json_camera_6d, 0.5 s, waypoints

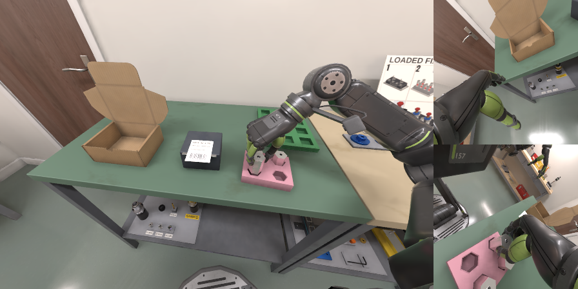R 112 40 397, -5 70 72, -96 17 -24, 15, tips 20 26 124, 20 66 126, 6 45 63, -10 43 56, -22 41 51. L -454 95 238, 0 75 66, 13 65 -74, 96, tips 15 12 123, 21 -106 124, 4 -106 125, -13 -107 122, -28 -104 102. Base. Head -8 41. Camera 1232, 0 -75 -66
{"right": {"position": [0.112, 0.040, 0.397], "rotation": [0.287, 0.698, -0.656, -0.957, 0.170, -0.237], "gripper": 0.015, "thumb": [0.020, 0.026, 0.124], "index": [0.020, 0.066, 0.126], "middle": [0.006, 0.045, 0.063], "ring": [-0.010, 0.043, 0.056], "little": [-0.022, 0.041, 0.051]}, "left": {"position": [-0.454, 0.095, 0.238], "rotation": [0.991, -0.090, 0.100, 0.135, 0.653, -0.745], "gripper": 0.096, "thumb": [0.015, 0.012, 0.123], "index": [0.021, -0.106, 0.124], "middle": [0.004, -0.106, 0.125], "ring": [-0.013, -0.107, 0.122], "little": [-0.028, -0.104, 0.102]}, "base": [0.000, 0.000, 0.000], "head": [-0.136, 0.720]}

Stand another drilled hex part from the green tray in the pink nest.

{"right": {"position": [0.112, 0.050, 0.407], "rotation": [0.296, 0.695, -0.655, -0.953, 0.176, -0.245], "gripper": 0.000, "thumb": [0.021, 0.055, 0.113], "index": [0.020, 0.037, 0.113], "middle": [0.006, 0.045, 0.063], "ring": [-0.010, 0.043, 0.056], "little": [-0.021, 0.040, 0.052]}, "left": {"position": [-0.454, 0.095, 0.237], "rotation": [0.991, -0.089, 0.101, 0.135, 0.653, -0.745], "gripper": 0.096, "thumb": [0.015, 0.012, 0.123], "index": [0.021, -0.106, 0.124], "middle": [0.004, -0.106, 0.125], "ring": [-0.013, -0.107, 0.122], "little": [-0.028, -0.104, 0.102]}, "base": [0.000, 0.000, 0.001], "head": [-0.128, 0.720]}
